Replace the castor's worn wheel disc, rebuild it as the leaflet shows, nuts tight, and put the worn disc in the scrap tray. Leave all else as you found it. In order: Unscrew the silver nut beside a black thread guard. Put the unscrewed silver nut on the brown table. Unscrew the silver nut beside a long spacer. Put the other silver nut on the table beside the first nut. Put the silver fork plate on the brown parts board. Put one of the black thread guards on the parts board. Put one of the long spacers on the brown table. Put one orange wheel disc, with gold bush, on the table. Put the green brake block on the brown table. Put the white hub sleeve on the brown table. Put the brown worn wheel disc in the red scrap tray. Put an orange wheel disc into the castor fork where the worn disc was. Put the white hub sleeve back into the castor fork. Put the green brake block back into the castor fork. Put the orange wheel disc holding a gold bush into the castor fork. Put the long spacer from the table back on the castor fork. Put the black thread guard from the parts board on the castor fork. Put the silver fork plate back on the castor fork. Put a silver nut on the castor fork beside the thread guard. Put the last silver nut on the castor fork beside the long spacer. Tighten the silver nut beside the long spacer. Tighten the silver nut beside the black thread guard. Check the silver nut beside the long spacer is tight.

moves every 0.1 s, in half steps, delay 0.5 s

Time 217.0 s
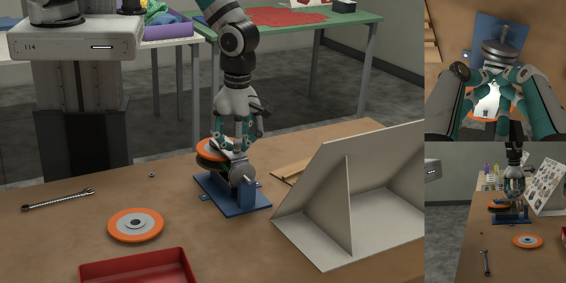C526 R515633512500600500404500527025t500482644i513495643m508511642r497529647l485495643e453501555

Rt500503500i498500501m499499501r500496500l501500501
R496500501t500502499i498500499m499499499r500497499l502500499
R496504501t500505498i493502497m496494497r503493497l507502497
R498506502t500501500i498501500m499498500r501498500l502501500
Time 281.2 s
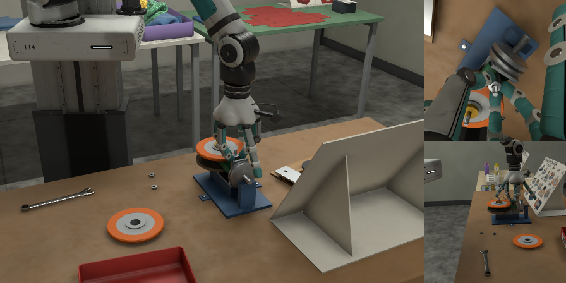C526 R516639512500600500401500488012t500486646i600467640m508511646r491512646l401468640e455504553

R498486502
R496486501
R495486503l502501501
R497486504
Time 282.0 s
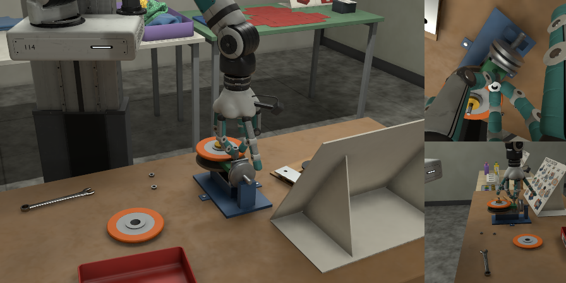C526 R515634512500600500401500488012t500486646i600467640m508511646r491512646l407470644e453501554

R498484502
R498486500
R498486500
R498486500
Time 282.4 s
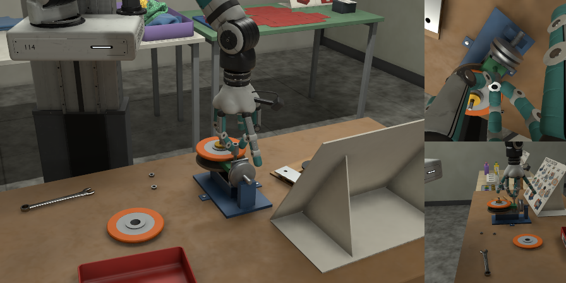C526 R515631512500600500401500488012t500486646i600467640m508511646r491512646l409470644e453500555

R500486502
R500490502
R498494502
hold
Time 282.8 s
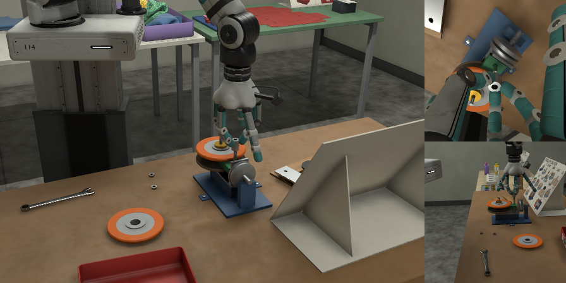C526 R515629512500600500401500488012t500486646i600467640m508511646r491512646l410470645e452498556

hold
R498492502
R498486502
R493480503
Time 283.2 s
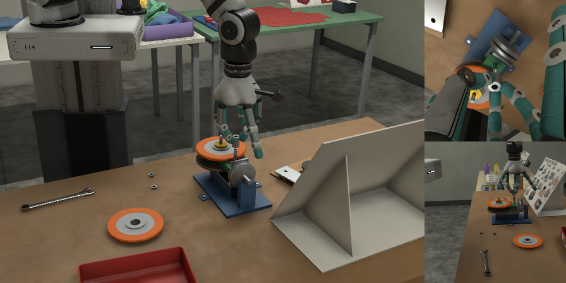C526 R515627512500600500401500488012t500486646i600467640m508511646r491512646l410470645e451498556

R488478502
R474482498
R458488494
R445496490
R435498487
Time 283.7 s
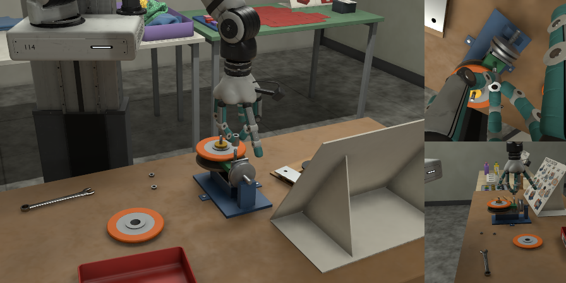C526 R515625512500600500401500488012t500486646i600467640m508511646r491512646l410470645e450496557

R427500486t500508495r504495497
R423500485
R421506489
R422512491
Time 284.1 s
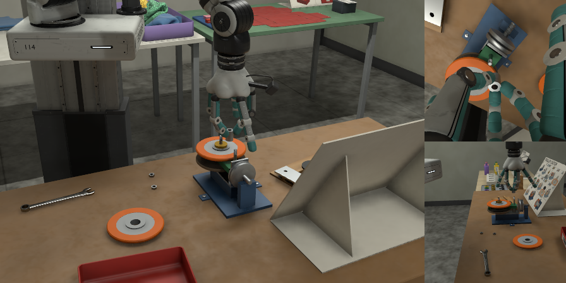C526 R509623511500600500401500488012t500486646i600467640m508511646r491512646l410470645e446492557

R428530492
R441550492
R459568492
R477574493
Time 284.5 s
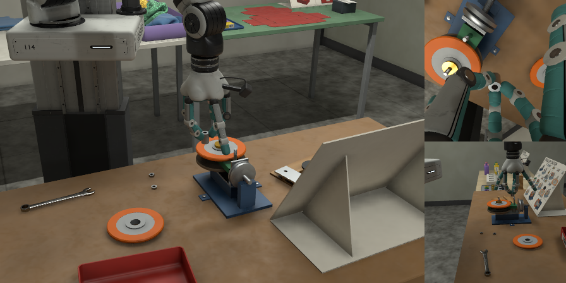C526 R494623507501600500401501488012t500487646i600467640m508511646r491513646l410470645e438488555

R490574499
R498568502
R500560502
R498552502
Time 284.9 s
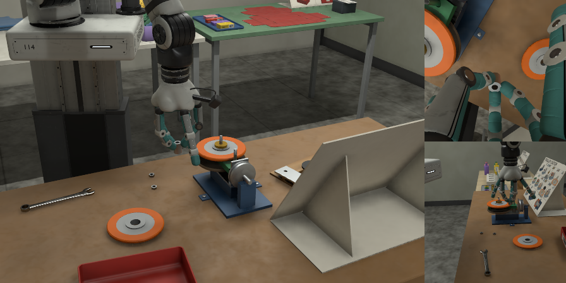C526 R480632505500600500401500488012t500487646i600467640m508511646r491513646l410470645e437490550

R498542502
R498534502
R496522501
R496514501
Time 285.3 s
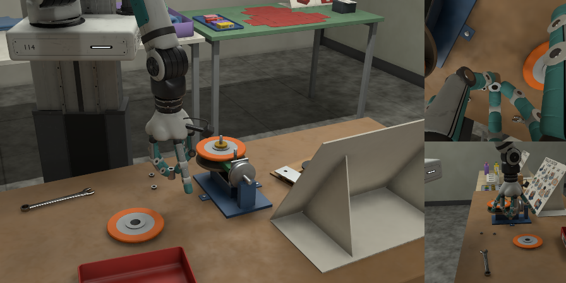C526 R479648504500600500401500488012t500487646i600467640m508511646r491513646l410470645e442500543

Rt500507496m494494496r505495497
R498500502
hold
hold
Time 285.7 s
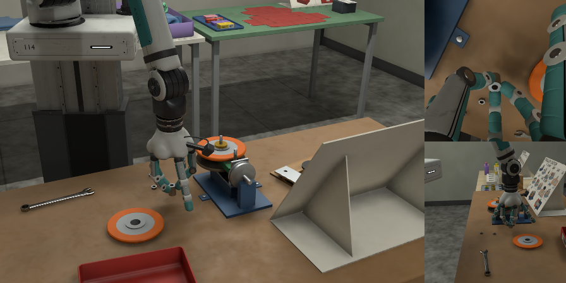C526 R478657504500600500401500488012t500487646i600467640m508511646r491513646l410470645e445505540

hold
R499500504
R499502504
R497504504
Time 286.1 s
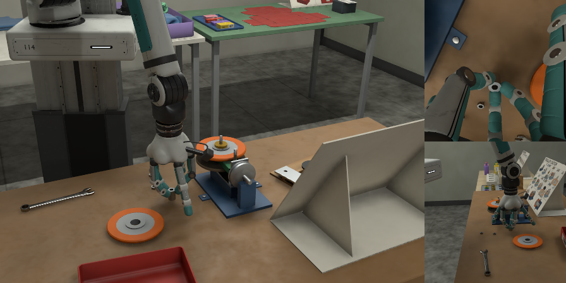C526 R478658504500600500401500488013t500487646i600467640m508511647r491513647l410470645e445506540

R498504502
R498504502
R498502502
R498502502
R498504502
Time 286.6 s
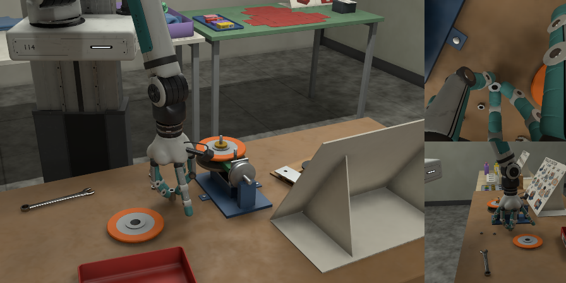C526 R478659504500600500401500488013t500487646i600467640m508511647r491513647l410470645e446506540

R498504502
R498504502
R498498502
hold
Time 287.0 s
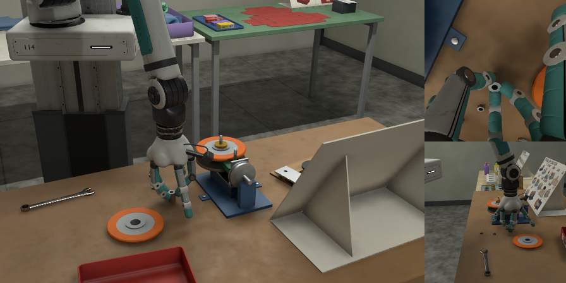C526 R478660504500600500401500488013t500487646i600467640m508511647r491513647l410470645e446507539

hold
hold
hold
hold
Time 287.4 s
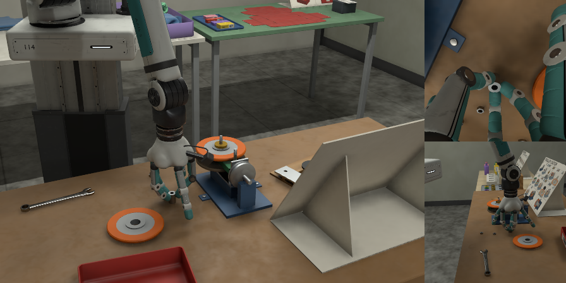C526 R478661504500600500401500488012t500487646i600467640m508511647r491513646l410470645e446508539

Rt500505498m496496497r504496498
Rt500501499m499499499r501499499
Rt500499500m500501500r500501500
Rm500501500r499501500
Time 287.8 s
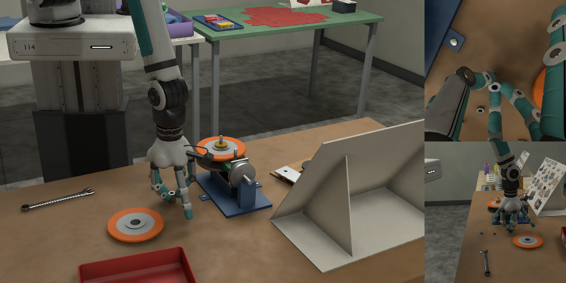C526 R478661504500600500401500488012t500487646i600467640m508511647r491513647l410470645e446508539

Rm500501500
Rt500499500m501501500r499501500
Rt500497500m502503500r498503500
Rt500493500i505499496m504505500r497504500l492497495
Rt500495500i507498495r498503500l487496492
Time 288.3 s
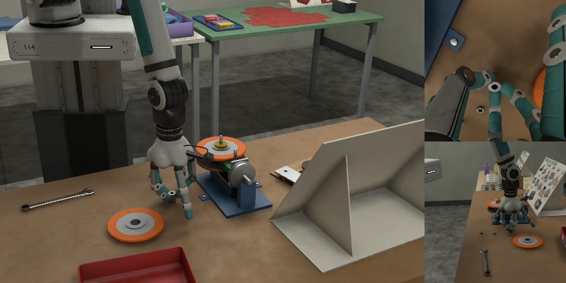C526 R478661504500600500401500488015t500485646i600467640m509512647r490513647l410470645e446508539

Rt500497500i510497492l487496492
Ri508497493l487496491
Ri506498495l490497492
Rl493498494
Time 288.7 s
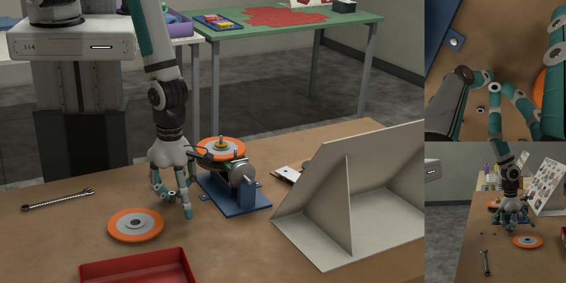C526 R478661504500600500401500488020t500483646i600467640m510514647r489515647l410470645e446508539

Ri502499498l496499496
hold
Rl496499496
hold
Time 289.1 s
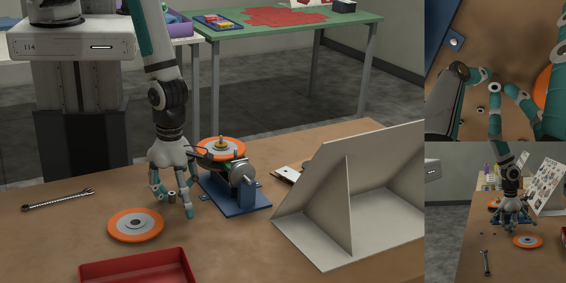C526 R478661504500600500401500488027t500479646i610464632m513518647r487518647l393465634e446508539

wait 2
R498496502
R498492502500498500500t500498501m501501500r499502500
R498484502500494500500t500497501m502502500
R498474502500492500500t500498500m501501500
R498466502498490500500t500496500m503503500r498503500
R496460501500488500500t500499500m501501500r499501500
R496450501500486500500t500497500m502503500r498503500
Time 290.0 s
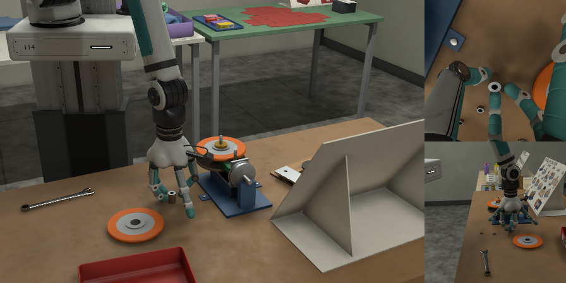C526 R478660504500600500401500488028t500478646i612463630m513518647r487518647l389464631e446507539

R498442500500486500500t500499500m501501500r499501500
R499434504500486500500t500496500m502504500r497504500
R501430506500486500500t500499500m501501500r499501500
R505428507500484500500t500496500m502503500r498503500
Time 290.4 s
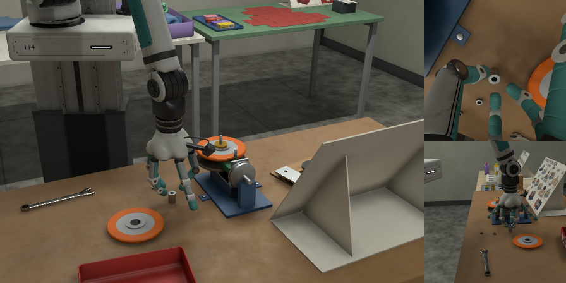C526 R478654504500600500402500480035t500474647i612463630m515520647r485520647l389464631e444503542

R509430509500484500500t500499500m501501500r499501500
R520438519500486500500t500496500m503504500r498503500
R530448531502486500500t500499500m501501500r499501500
R541464540502486500500t500496500m502503500r498503500
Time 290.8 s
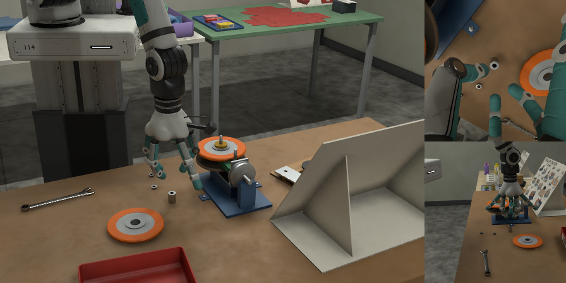C526 R478641504500600500405500470041t500472647i612463630m517523647r483523647l389464631e439494547

R550476547500486500500t500499500m500501500r499501500
R554488550500484500500t500496500m502503500r497504500
R554494550500484500500t500499500m501501500r499501500
R552498548500486500500t500496500m503503500r498503500
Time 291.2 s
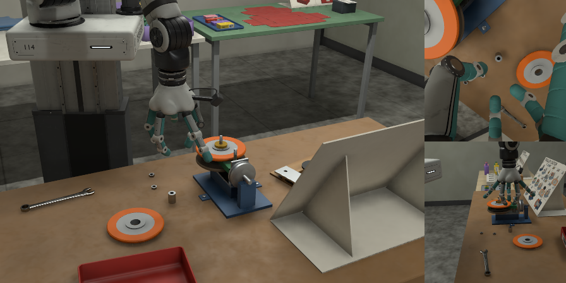C526 R483627508500600500409500459047t500468647i612463630m519526647r482525647l389464631e436487555

R550498543500486500500t500499500m501501500r500501500
R545504541500484500500t500496500m502503500r498503500
R537510536500484498500t500499500m501501500r499501500
R526520528500486498500t500496500m502504500r497503500
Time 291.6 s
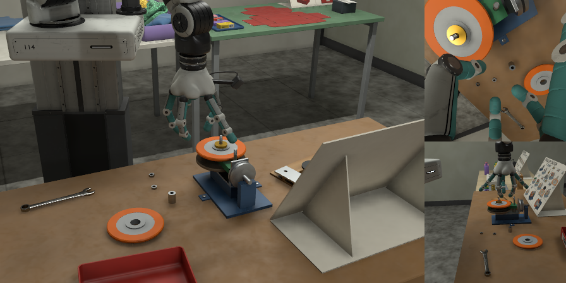C526 R494625518500600500414500449053t500465647i612463630m520528647r480528647l389464631e440486560

R515528520500488500500t500499500m501501500r499501500
R507530511500490500500t500496500m502503500r498503500
R503524505500492498500t500499500m501501500r499501500
R500516502500494498500t500496500m502503500r498504500
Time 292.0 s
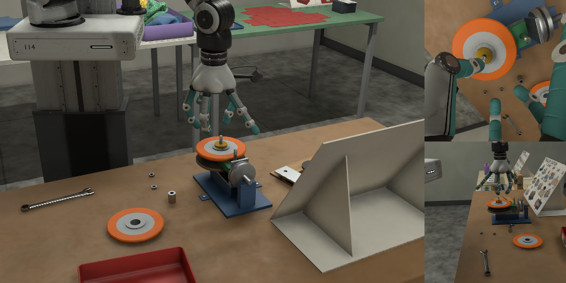C526 R504626526500600499420499440059t500462647i612463630m522530647r478530647l389464631e445488564

R498508502500496500500t500494500m504505500r496506500
Rt500491500m506508500r494508500
R498500502t500490500m507509500r494509500
Rt500489500m507509500r493509500
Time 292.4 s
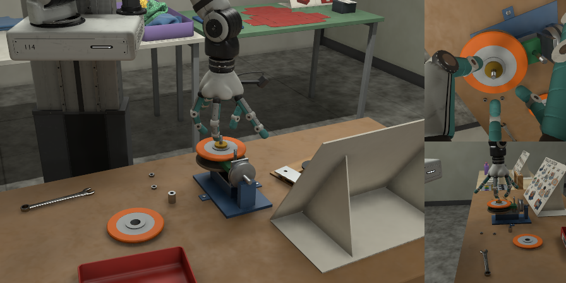C526 R507632529500600500425500434065t500459647i612463630m524533647r476532647l389464631e449492563

Rt500489500m507509500r493509500
Rt500489500m507510500r493509500
Rt500489500m507510500r493509500
Rt500489499m507510499r493509499
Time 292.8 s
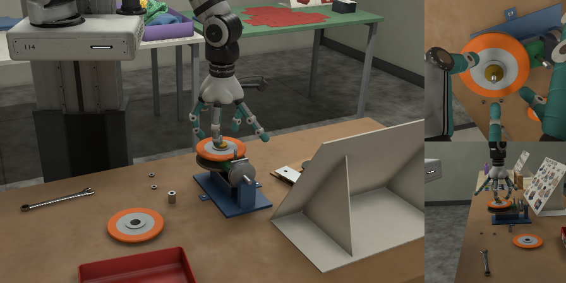C526 R507633529500600500426499432083t500450647i612463630m529540647r471540647l389464631e450493563

Rt500489499m506509499r493509499
Rt500489500m506509500r493510500
Rt500490500m506508500r494509500
Rt500494500
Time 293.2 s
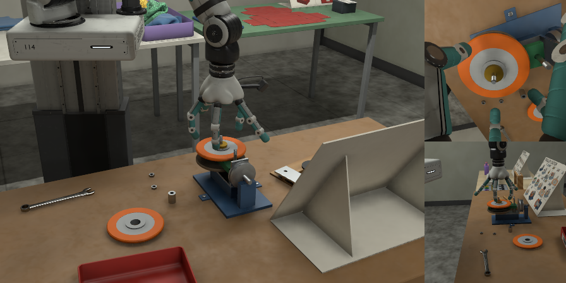C526 R507633529500600500426500432112t500436647i612463630m538552647r463551647l389464631e450493563

Rt500498500
hold
hold
R497502504
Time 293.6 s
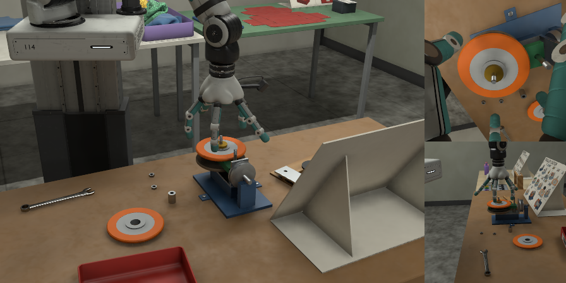C526 R507633529500600500426500432140t500421647i612463630m546563647r454563647l389464631e450493563

R499504506
hold
hold
hold
R498502502
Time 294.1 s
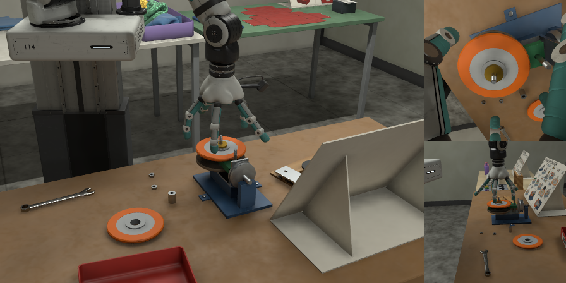C526 R507633529500600500426500432145t500419647i612463630m547565647r452565647l389464631e450493563

R498506502
R497512504
R497516504
R498522502
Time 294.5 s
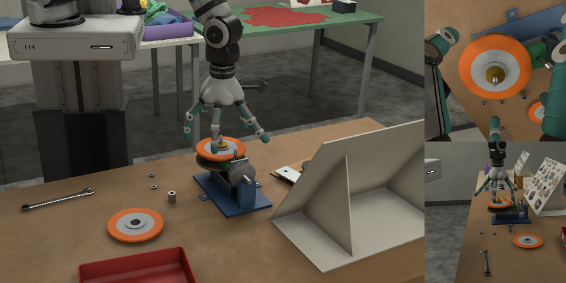C526 R507634530500600500426500432145t500419647i612463630m547565647r452565647l389464631e450493563

R498524500
R498524500
R498518502
R498512502
